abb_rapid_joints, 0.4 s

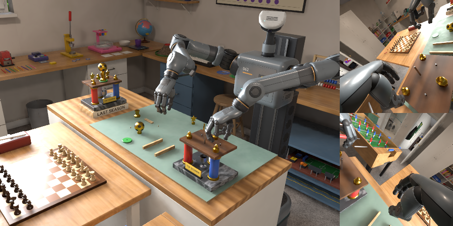R joints 97 66 -86 105 77 -57 53, 655 -109 251, 0 0 -100, 97 25 0, 30, tips 17 24 124, 26 70 124, 6 70 124, -13 40 67. L joints 112 76 -111 107 99 -35 21, 642 180 225, 3 -2 -100, -85 52 -3, 40, tips 16 -18 123, 26 -75 124, 6 -75 124, -13 -40 66. Torso joints 560. Base. Camera 1521 832 799, -63 -67 -40, -73 68 2
T_ROB_R: MoveAbsJ [96.9,65.5,-86.1,104.9,77.4,-57.5,52.6], vmax, fine, tool0;
T_ROB_R: g_MoveTo 29.6;
T_ROB_R: Set_thumb [17.0,24.1,123.5];
T_ROB_R: Set_index [25.7,70.3,124.2];
T_ROB_R: Set_middle [5.6,70.0,124.1];
T_ROB_R: Set_ring [-13.1,40.0,66.5];
T_ROB_L: MoveAbsJ [112.5,75.6,-111.3,107.4,98.8,-35.1,21.3], vmax, fine, tool0;
T_ROB_L: g_MoveTo 40.5;
T_ROB_L: Set_thumb [16.5,-18.2,123.1];
T_ROB_L: Set_index [26.1,-75.1,124.2];
T_ROB_L: Set_middle [5.6,-75.3,124.3];
T_ROB_L: Set_ring [-13.1,-40.3,66.3];
Set_torso [559.8];
Set_base [0.0,0.0,0.0];

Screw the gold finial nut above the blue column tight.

T_ROB_R: MoveAbsJ [96.9,65.5,-86.1,104.8,77.4,-57.5,52.5], vmax, fine, tool0;
T_ROB_R: g_MoveTo 29.5;
T_ROB_R: Set_thumb [17.1,24.5,123.5];
T_ROB_R: Set_index [25.6,70.3,124.2];
T_ROB_R: Set_middle [5.6,70.0,124.0];
T_ROB_R: Set_ring [-13.2,40.0,66.6];
T_ROB_L: MoveAbsJ [111.0,74.5,-111.7,107.1,96.8,-33.5,22.7], vmax, fine, tool0;
T_ROB_L: g_MoveTo 31.5;
T_ROB_L: Set_thumb [16.5,-23.2,123.1];
T_ROB_L: Set_index [26.1,-71.1,124.2];
T_ROB_L: Set_middle [5.6,-70.3,124.3];
T_ROB_L: Set_ring [-13.2,-40.5,66.3];
